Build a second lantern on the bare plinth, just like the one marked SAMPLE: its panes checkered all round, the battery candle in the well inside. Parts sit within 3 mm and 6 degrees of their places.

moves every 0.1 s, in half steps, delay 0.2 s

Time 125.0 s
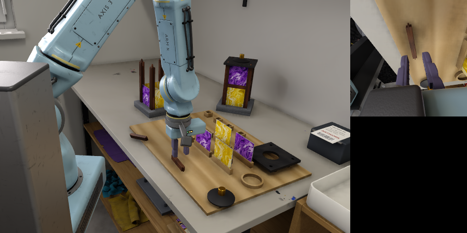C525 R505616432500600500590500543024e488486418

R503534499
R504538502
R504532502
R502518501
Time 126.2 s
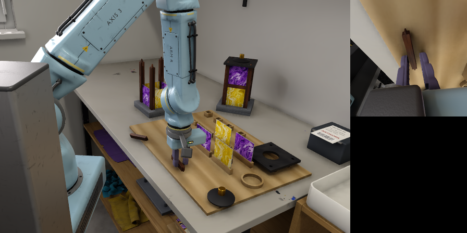C525 R506624432500600500591500542009e493493423

hold
R500496500
R499480502
R497460507
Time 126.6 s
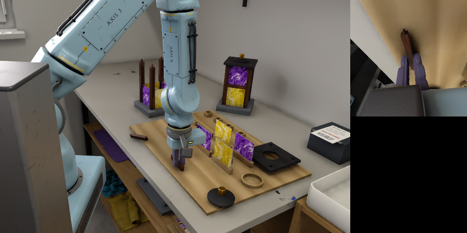C525 R506624432500600500591500542009e493492423

R488450536500498500500
R479448567502498501500
R473450587502496501500
R473448591502496501500
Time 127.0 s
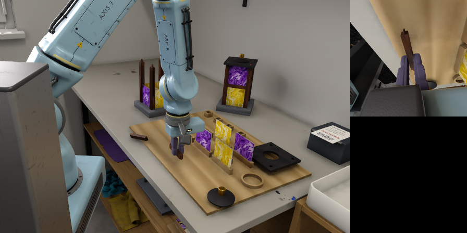C525 R504614440500600500590500543009e485485421

R473450591502498501500
R473450593504498502500
R471452592504496502500
R471452592
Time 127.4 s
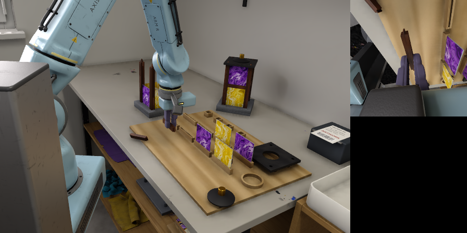C525 R498602460499600502589500545009e474481425

R471450592501496503500
R473448593504496502500
R474450589
R471450592502496501500
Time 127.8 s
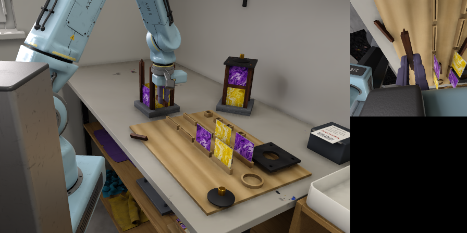C525 R491591481498600504588500548009e468480430

R470452594501496503500
R473452591504498502500
R473450591504498502500
R472450590502496501500
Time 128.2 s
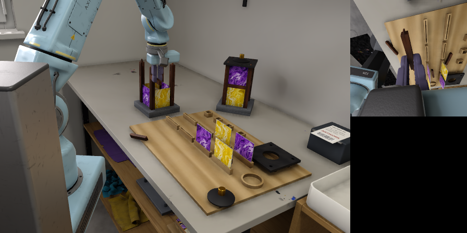C525 R485580501497600505587500550009e464481436

R472450595502496501500
R471454592504496502500
R475474583
R478498571502498501500
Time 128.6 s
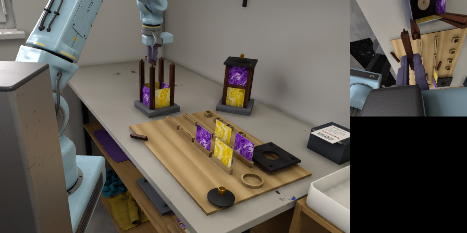C525 R479569521496600507585500552009e461486445

R487520545
R495528515
R501522503
R502512501
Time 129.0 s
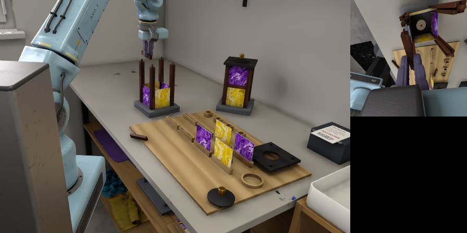C525 R475572532495600507585500553009e461492453

R500506500
hold
hold
hold
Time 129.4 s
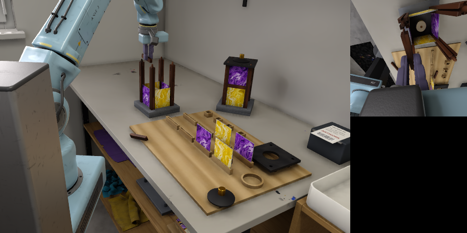C525 R475574532496600508585500553009e461493454

R501502498
R501506498501500503500
R501510498
R501512498501500503500
R498510499
R500510500
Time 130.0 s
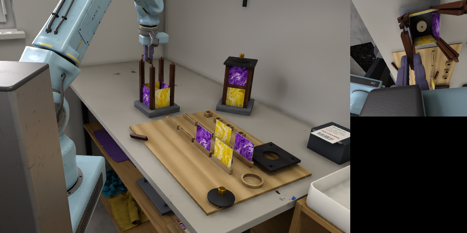C525 R476575531494600508585501553009e462493454

R500508500
R500506500
R500504500
R500506500
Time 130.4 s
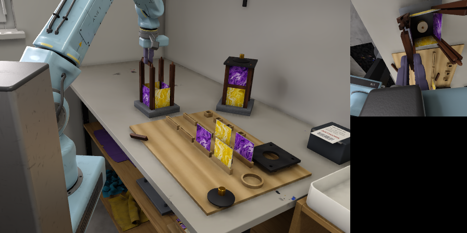C525 R475577531494599508585501553009e463493454

R500508500
R500508500
R500506500
hold
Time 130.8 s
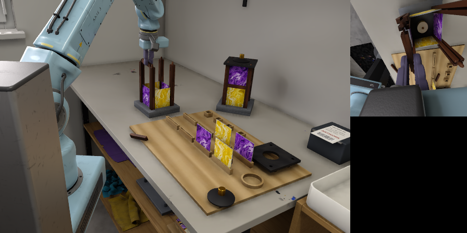C525 R476579531494599508585501553009e463494454

hold
hold
R500510500492500494500
R499522502485500489500
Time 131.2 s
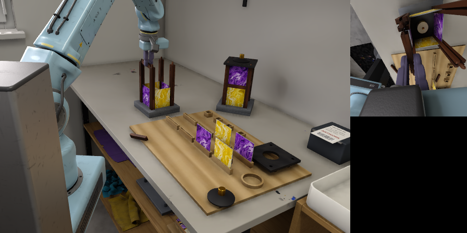C525 R476579531494599508585501553009e463494454

R498540504488500493500
R500554500
R501562498
R500562500
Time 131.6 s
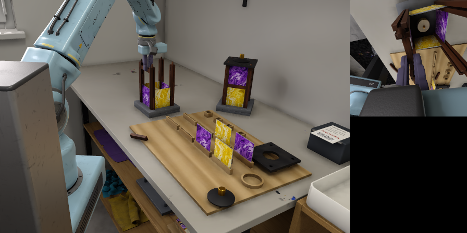C525 R475587531498600501585501553009e462499460

R500550500
R500536500
R500522500
R500514500
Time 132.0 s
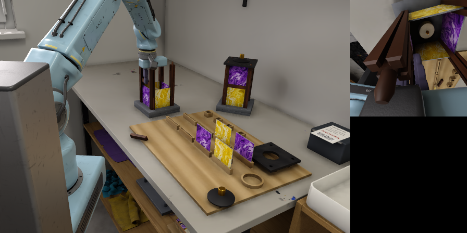C525 R475598531498600501585501553009e463503463

R500506500
hold
R500500500
hold
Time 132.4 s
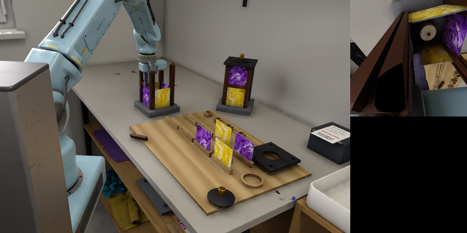C525 R475601531498600501585501553009e463504464

R500500500500500500515
hold
hold
hold
hold
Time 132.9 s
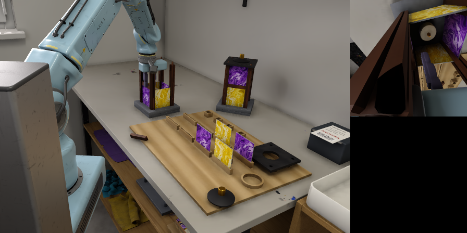C525 R475601531498600501585501553024e463504464

hold
R498482499
R496462498
R498442499
R496436498
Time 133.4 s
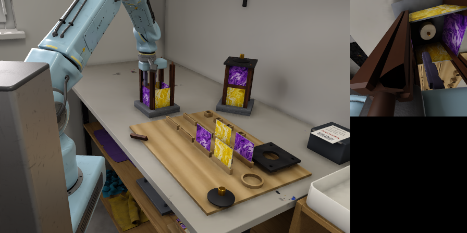C525 R475596531498600501585501553024e463502463

R485446494499512502500
R470466489498524504500
R461482490500532504500
R457492488500536504500
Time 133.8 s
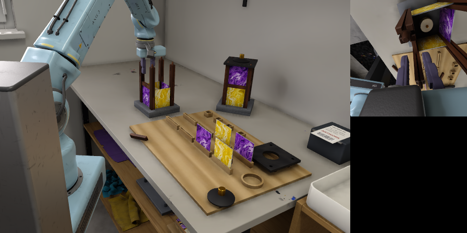C525 R472585530497600501589502545024e459496458

R454496486500536504500
R455496487500536504500
R455494487502536505500
R457494488502538505500
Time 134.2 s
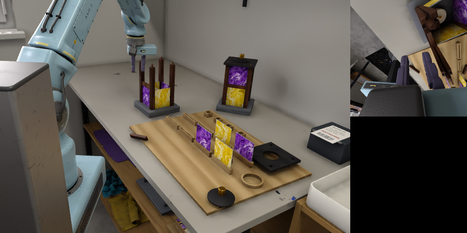C525 R462584527495600502598505519024e453492456

R458496486502538505500
R461498485502536505500
R468500484503536503500
R472502484503536503500
